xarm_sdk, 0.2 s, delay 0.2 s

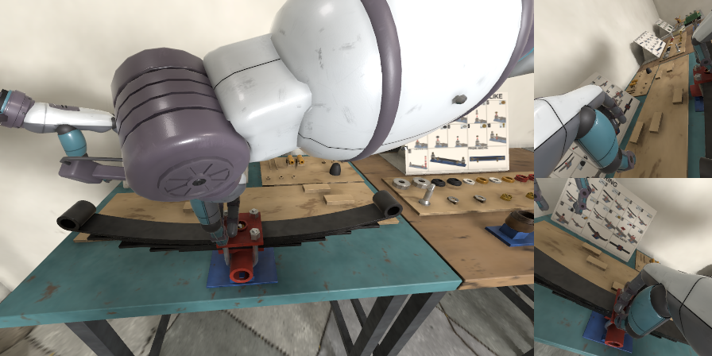R 542 52 120, 0 0 -100, 99 -13 0, 0, tips 22 45 153, 34 67 154, 9 64 154. L 718 298 170, 17 -20 -97, -63 73 -26, 57, tips 21 -19 153, 30 -97 155, 6 -96 155. Base. Head -4 31. Camera 271 -7 390, 85 -6 -52, -7 -100 0
right.set_servo_cartesian([542.2, 51.7, 120.2, 179.8, -0.2, 82.4])
right.set_gripper_position(0)
right.move_thumb(22.3, 45.4, 152.5)
right.move_index(33.7, 66.5, 153.8)
right.move_middle(8.5, 64.2, 154.0)
left.set_servo_cartesian([718.5, 297.6, 169.7, -164.9, 0.0, -139.3])
left.set_gripper_position(407)
left.move_thumb(21.3, -19.0, 152.9)
left.move_index(29.9, -96.7, 154.8)
left.move_middle(5.8, -96.1, 154.7)
base.move(0.0, 0.0, 0.0)
head.move(-4.0, 31.0)

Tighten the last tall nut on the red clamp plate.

right.set_servo_cartesian([542.6, 53.9, 120.3, 179.8, -0.1, 82.6])
right.set_gripper_position(29)
right.move_thumb(22.2, 43.8, 152.7)
right.move_index(33.9, 68.1, 154.1)
right.move_middle(8.5, 65.8, 154.2)
left.set_servo_cartesian([718.5, 298.0, 169.5, -164.8, 0.0, -139.3])
left.set_gripper_position(405)
left.move_thumb(21.3, -19.3, 152.8)
left.move_index(29.8, -96.6, 154.8)
left.move_middle(5.8, -96.0, 154.7)
base.move(-0.1, 0.0, 0.0)
